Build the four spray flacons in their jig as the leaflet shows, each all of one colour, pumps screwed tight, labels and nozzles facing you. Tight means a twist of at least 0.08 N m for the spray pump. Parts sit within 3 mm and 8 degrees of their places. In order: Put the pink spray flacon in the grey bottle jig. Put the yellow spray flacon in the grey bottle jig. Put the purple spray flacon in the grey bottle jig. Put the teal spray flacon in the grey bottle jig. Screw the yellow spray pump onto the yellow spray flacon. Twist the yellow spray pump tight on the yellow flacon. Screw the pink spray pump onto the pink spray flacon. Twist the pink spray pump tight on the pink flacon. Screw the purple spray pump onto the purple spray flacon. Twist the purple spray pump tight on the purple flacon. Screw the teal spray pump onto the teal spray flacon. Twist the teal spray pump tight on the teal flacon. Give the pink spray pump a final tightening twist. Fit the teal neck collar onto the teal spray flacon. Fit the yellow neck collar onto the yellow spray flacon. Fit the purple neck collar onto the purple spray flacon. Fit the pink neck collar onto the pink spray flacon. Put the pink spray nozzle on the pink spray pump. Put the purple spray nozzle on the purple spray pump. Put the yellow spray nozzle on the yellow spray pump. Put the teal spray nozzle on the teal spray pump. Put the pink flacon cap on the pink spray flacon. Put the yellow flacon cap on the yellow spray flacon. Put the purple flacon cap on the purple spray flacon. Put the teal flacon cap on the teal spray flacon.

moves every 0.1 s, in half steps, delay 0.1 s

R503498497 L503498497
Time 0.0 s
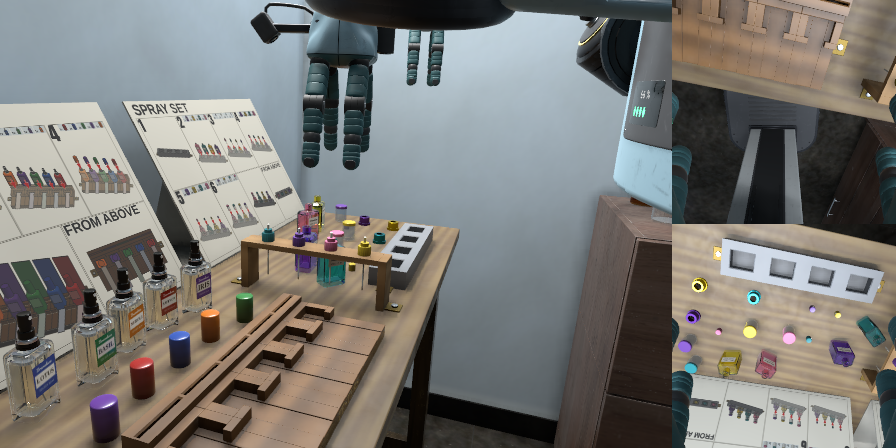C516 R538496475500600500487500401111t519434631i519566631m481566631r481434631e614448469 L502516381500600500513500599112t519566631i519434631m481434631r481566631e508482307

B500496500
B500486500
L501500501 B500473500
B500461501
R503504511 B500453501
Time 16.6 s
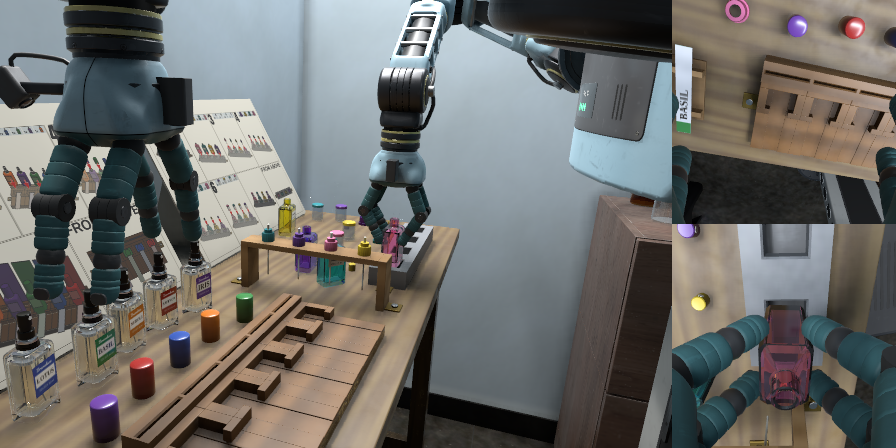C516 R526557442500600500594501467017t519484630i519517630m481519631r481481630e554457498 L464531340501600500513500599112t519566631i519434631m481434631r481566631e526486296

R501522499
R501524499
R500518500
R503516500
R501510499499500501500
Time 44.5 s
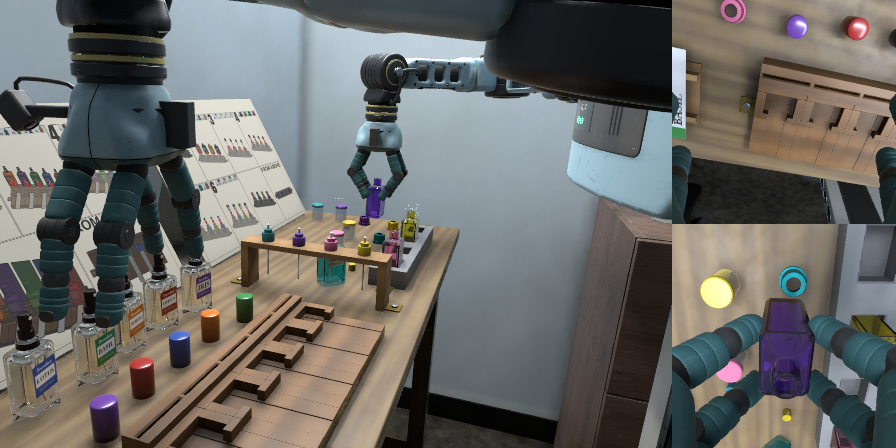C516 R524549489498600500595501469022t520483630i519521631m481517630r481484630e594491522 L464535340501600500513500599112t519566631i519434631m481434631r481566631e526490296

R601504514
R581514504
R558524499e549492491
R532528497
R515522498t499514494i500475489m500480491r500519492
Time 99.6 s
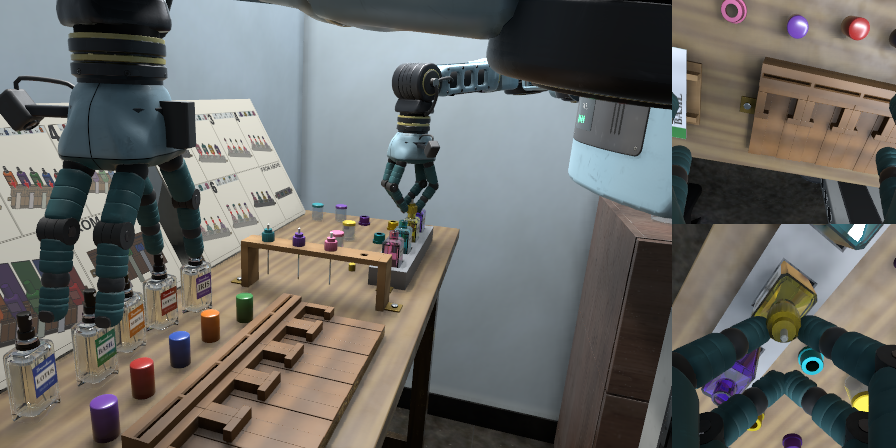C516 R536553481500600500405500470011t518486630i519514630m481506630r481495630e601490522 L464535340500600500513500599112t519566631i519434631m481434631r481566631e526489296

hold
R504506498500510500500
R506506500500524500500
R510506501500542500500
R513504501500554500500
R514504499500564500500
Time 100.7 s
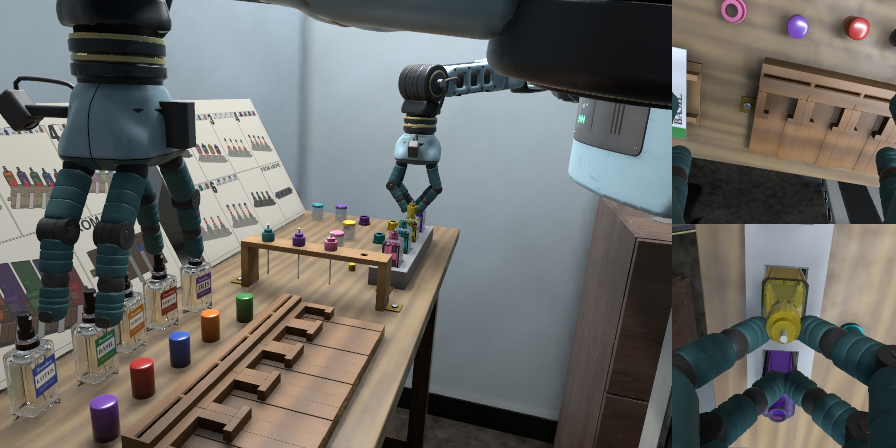C516 R540553481500600500405501530011t518486630i519514630m481506630r481495630e603488522 L464535340501600500513500599112t519566631i519434631m481434631r481566631e526489296

R514506494500570500500
R512504492501568499500
R511504491501568499500
R510504490501568499500
R510504490500568500500
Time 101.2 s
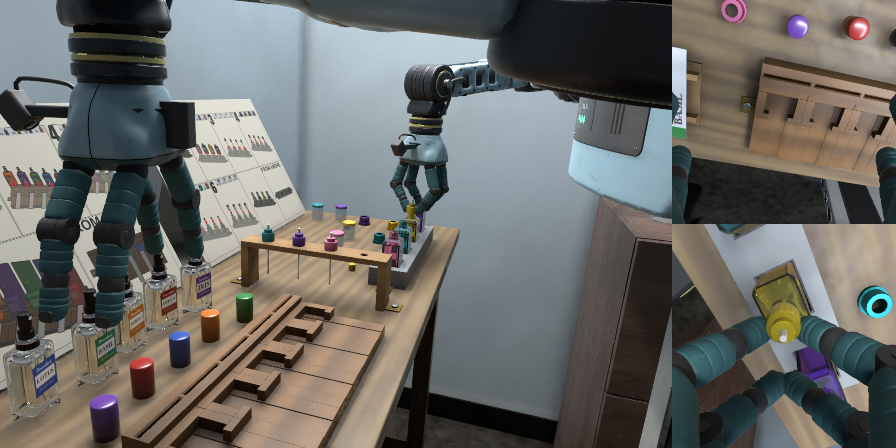C516 R542553479500600499430501571011t518486630i519514630m481506630r481495630e605488522 L464535340501600500513500599112t519566631i519434631m481434631r481566631e526489296

R508504488500570500500
R508504488500570500500
R507504487501568499500
R505504488501558499500
R502504491501546499500
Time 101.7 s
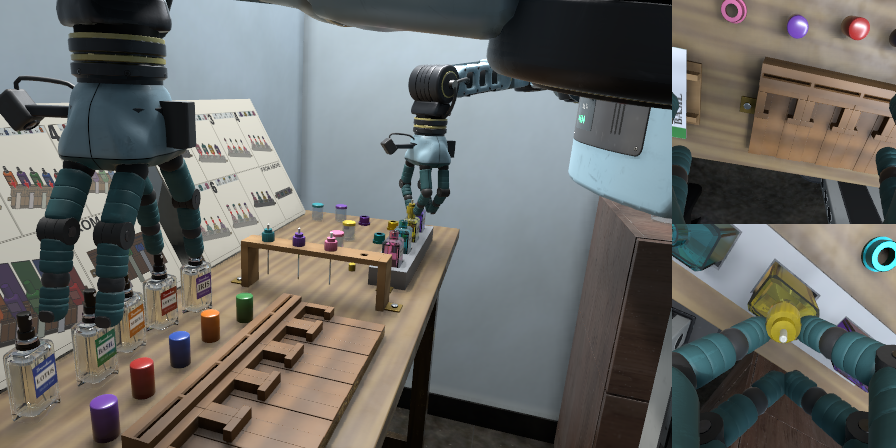C516 R543553477500600499471500596011t518486630i519514630m481506630r481495630e605488522 L464535340501600500513500599112t519566631i519434631m481434631r481566631e526489296

R501504493500528500500
R501504496
hold
hold
hold
R501504499500512497500
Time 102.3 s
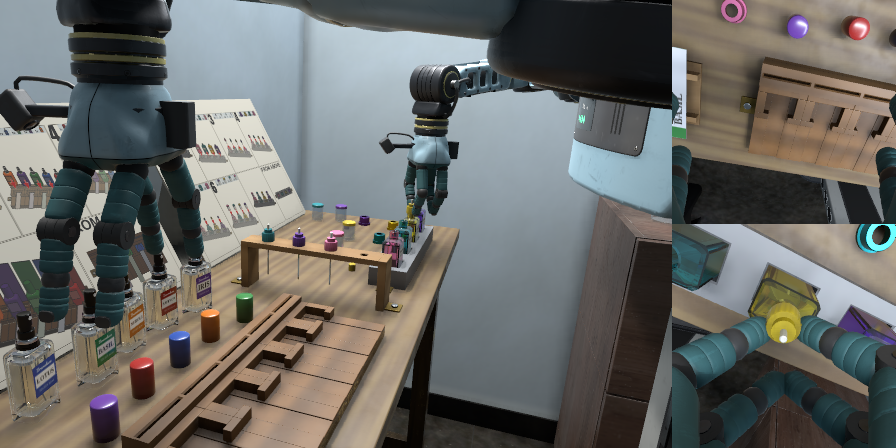C516 R543553476499600500487500599011t518486630i519514630m481506630r481495630e604488522 L464535340501600500513500599112t519566631i519434631m481434631r481566631e526489296

R501504496500524497500
R501504493499544499500
R498504490500556500500
R497504489500566500500
R497504489501570499500
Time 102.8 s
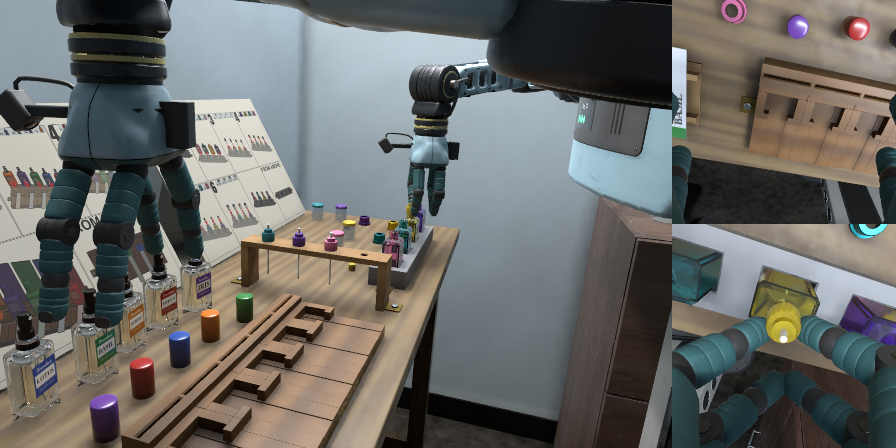C516 R543553475500600499507501600011t518486630i519514630m481506630r481495630e604488522 L464535340501600500513500599112t519566631i519434631m481434631r481566631e526489296

R497504486500572497500
R495504487499572499500
R497504489500572500500
R497504489500572500500
R497504489500572500500
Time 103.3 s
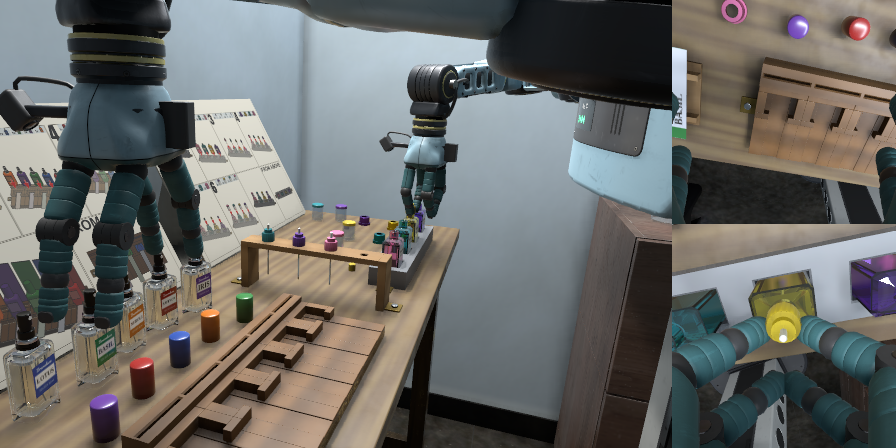C516 R542553473500600499553501585011t518486630i519514630m481506630r481495630e600490522 L464535340501600500513500599112t519566631i519434631m481434631r481566631e526489296

R494504492500574500500
R491504492500572500500
R490504493500572500500
R488504495500572500500
R488504495500574500500
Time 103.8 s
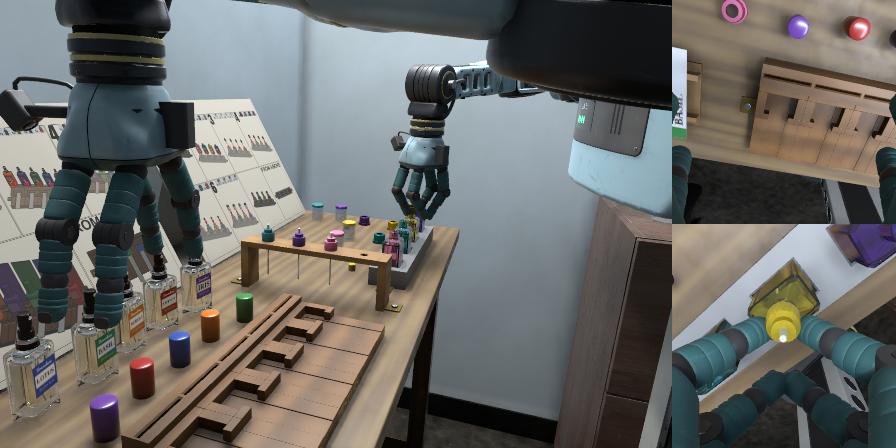C516 R541553471499600500588501548011t518486630i519514630m481506630r481495630e597491522 L464535340501600500513500599112t519566631i519434631m481434631r481566631e526489296

R487504496500574500500
R487504499500570500500
R489504500499560499500
R493504502497548500500
R496502502499532501500
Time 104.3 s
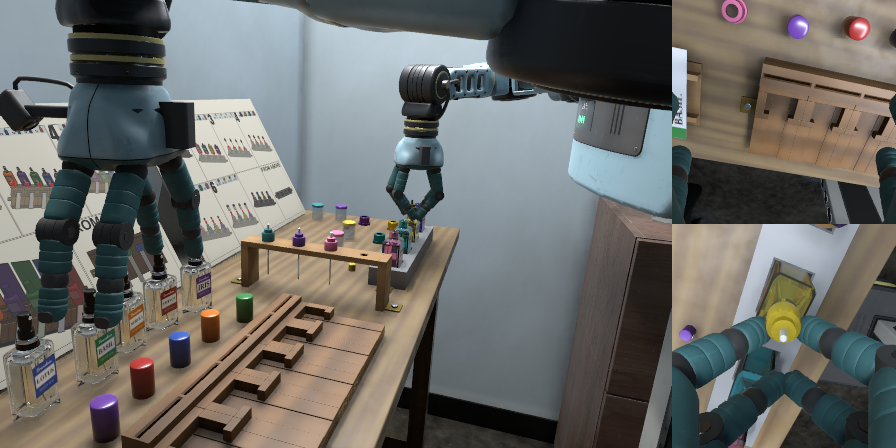C516 R538553470500600501600500501011t518486630i519514630m481506630r481495630e594493522 L464535340501600500513500599112t519566631i519434631m481434631r481566631e526489296

hold
R500504500500506500500
hold
hold
R501502501
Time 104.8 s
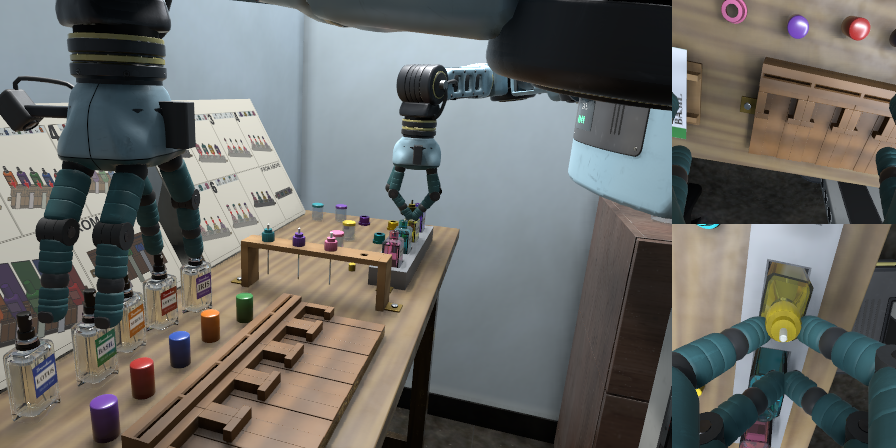C516 R537554470499600500599501487011t518486630i519514630m481506630r481495630e593493522 L464535340501600500513500599112t519566631i519434631m481434631r481566631e526489296

R501502501500506500500
R499502501500518500500
R496502502499534501500
R492502503499550501500
R490502505499564501500
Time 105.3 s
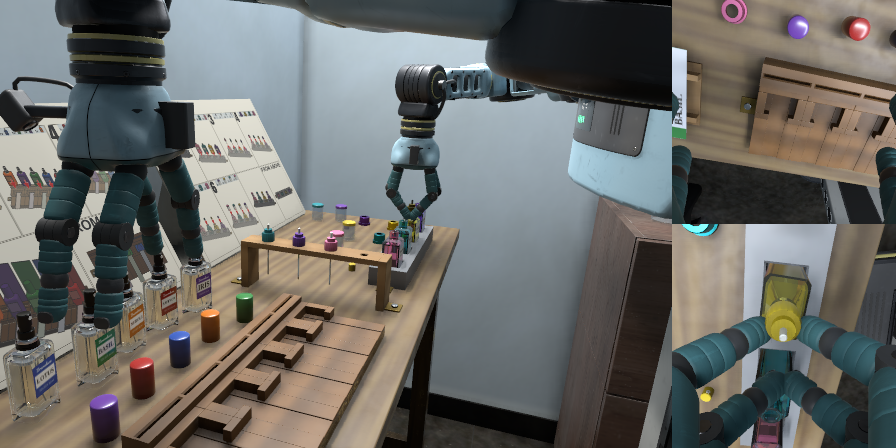C516 R537554470499600501597501476011t518486630i519514630m481506630r481495630e593493522 L464535340501600500513500599112t519566631i519434631m481434631r481566631e526489296

R490502505500572500500
R490502507500574500500
R492502509500574500500
R493504510500574500500
R493504510500574500500i499483492
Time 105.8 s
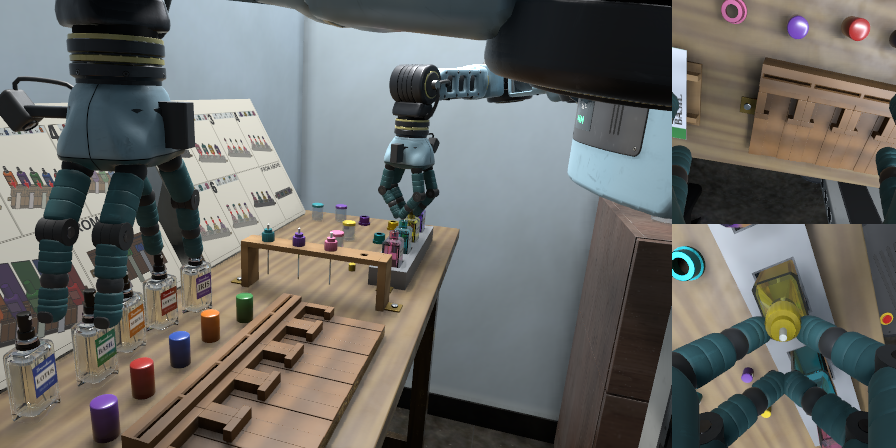C516 R534554472500600501574501432011t518486630i519514630m481506630r481495630e592494522 L464535340501600500513500599112t519566631i519434631m481434631r481566631e526489296

R495504512500574500500i499483493
R498502511499574501500i499483493
R499502513499576501500i499483493
R501502514500576500500i499483493
R501504514500576500500i499483493
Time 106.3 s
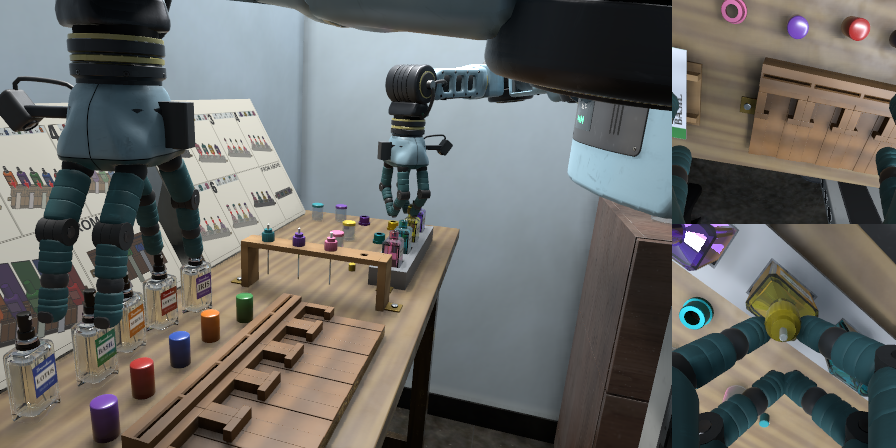C516 R533554474500600501530501405011t518486630i519514630m481506630r481495630e592494522 L464535340501600500513500599112t519566631i519434631m481434631r481566631e526489296

R501504514500574500500i499483492
R502504515500574500500i499483492
R503504514499574501500i499483493
R505504513499568501500i499483493
R505504510500558500500i499483493
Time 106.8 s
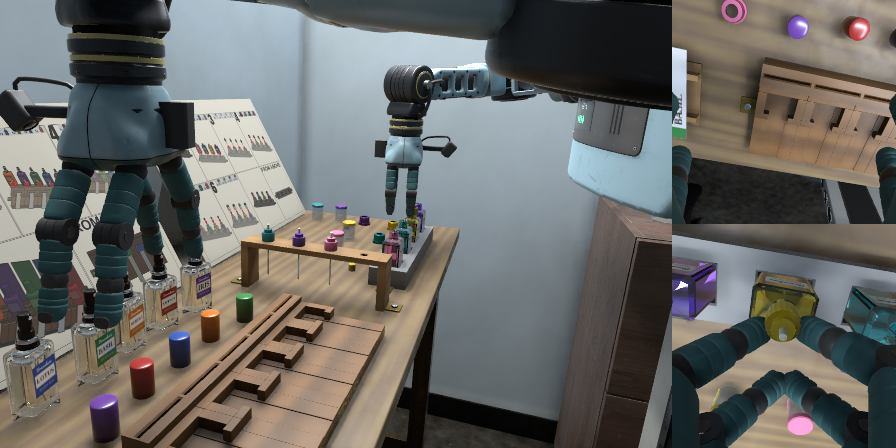C516 R533554477500600501479501402011t518486630i519513630m481506630r481495630e594493522 L464535340501600500513500599112t519566631i519434631m481434631r481566631e526489296

R505504507500540500500i499483493
R503504503500524500500i498483493
Ri498483493
Ri498483493
Ri498483493
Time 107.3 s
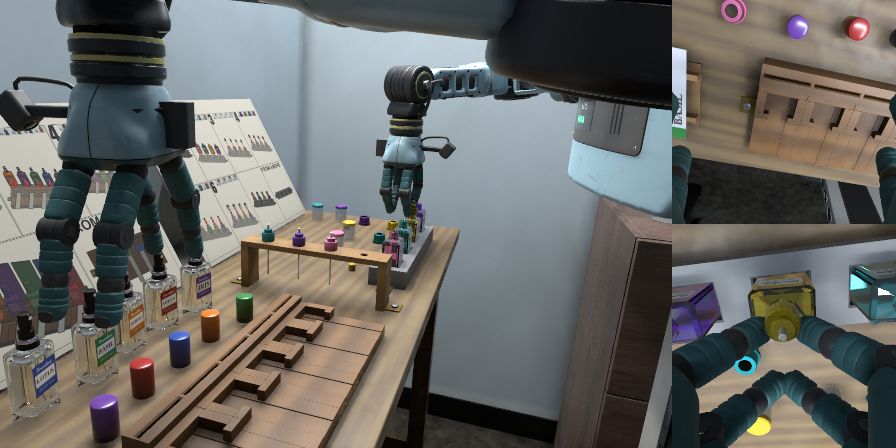C516 R533554478501600500457501410011t518486630i519513630m481506630r481495630e595492522 L464535340501600500513500599112t519566631i519434631m481434631r481566631e526489296

Ri498483493
Rt500508497i499487495m500487494r500513494
Rt500503499i500496498m500496498r500504498
Rt500499500i500501500m500501500r500499500
Rt500497500i500503500m500503500r500497500
Rt500495500i500505500m500505500r500495500
Rt500491500i500509500m500513500r500487500
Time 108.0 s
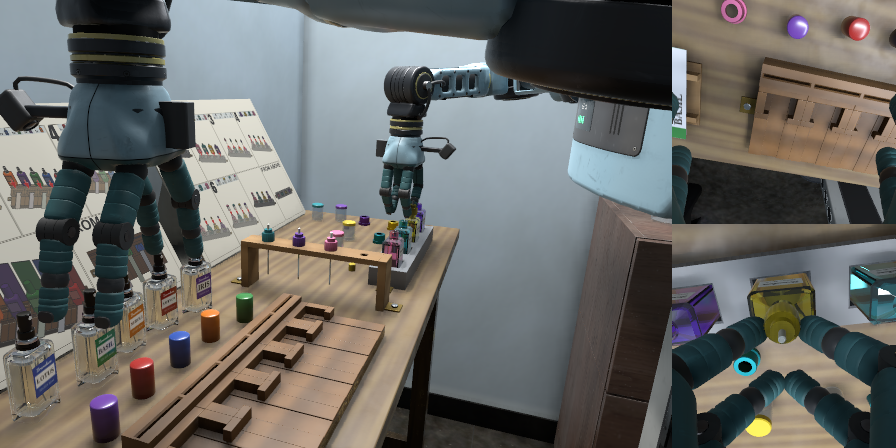C516 R533554478501600500457501410016t518483630i519516630m481508630r481492630e595493522 L464535340501600500513500599112t519566631i519434631m481434631r481566631e526489296

Rt500492501i500507501m500513501r500487501
Rt500498501i500503501
hold
Rr500497500
hold
Rm500501500
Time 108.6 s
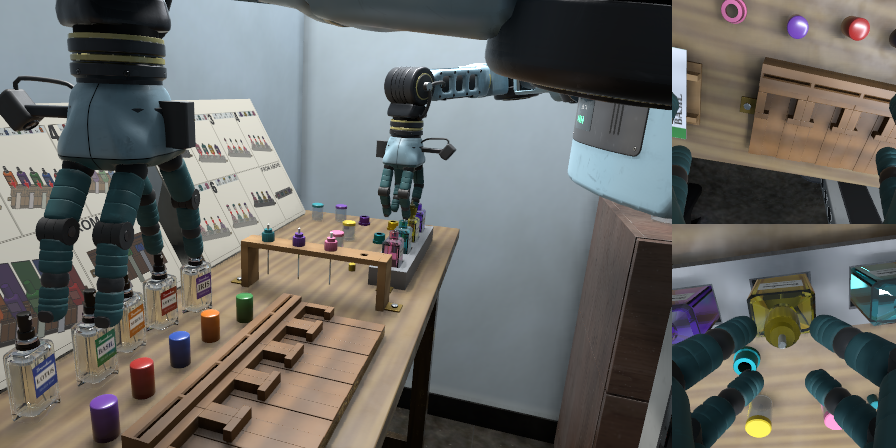C516 R533554478501600500457500410028t518478631i519522631m481521631r481479631e595493522 L464535340501600500513500599112t519566631i519434631m481434631r481566631e526489296

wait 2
R501500496500480500500
R501500493500456500500
R501500487500422500500
R502498480500398500500
R505498477500382500500
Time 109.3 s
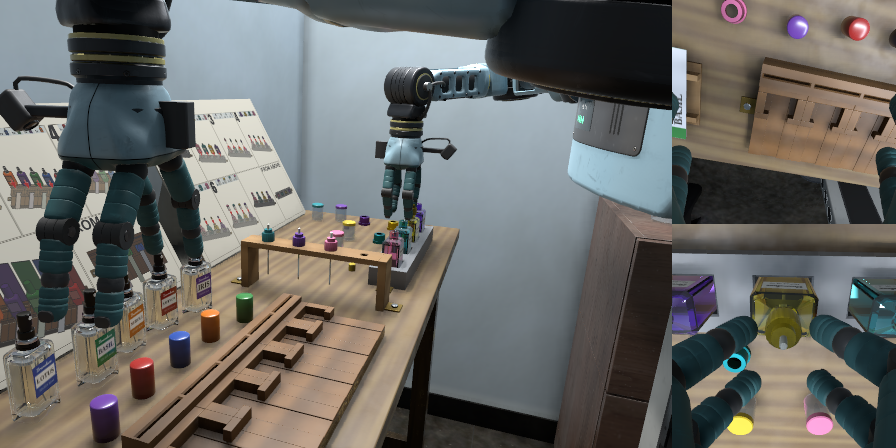C516 R533554477501600500476500403028t518478631i519522631m481522631r481478631e595493522 L464535340501600500513500599112t519566631i519434631m481434631r481566631e526489296

R508498477500374500500
R512500478500372500500
R516500482499372501500
R519500485499372501500
R519498488500372500500
